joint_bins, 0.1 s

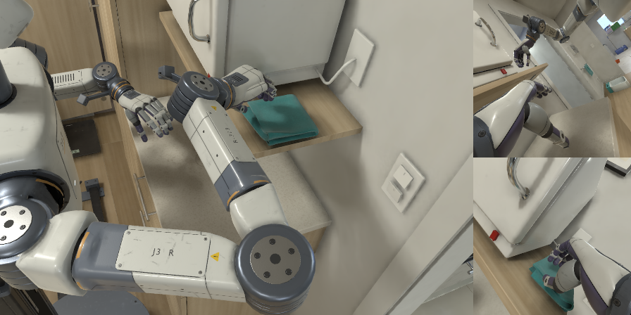R joints 97 33 -83 127 38 -72 76, 515 25 1230, 45 23 -86, 77 39 50, 30, tips 15 25 124, 21 69 126, 4 69 125, -12 70 122, -27 72 109. L joints -35 38 22 128 119 -58 -76, 329 206 1009, 30 -64 -71, -30 64 -71, 96, tips 15 12 123, 21 -106 124, 4 -106 125, -13 -107 122, -28 -104 102. Torso joints 773. Base. Camera 196 -584 1778, 31 61 -73, 93 -37 8

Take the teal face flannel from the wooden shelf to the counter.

127 128 127 127 126 129 128 79 128 128 128 128 128 128 128 128 128 128 128 128 128 128 128 128 128 128 128 128 128 128 255 128 128 128 128 128 128 128 128 128 128 128 128 128 128 128 128 128 128 128
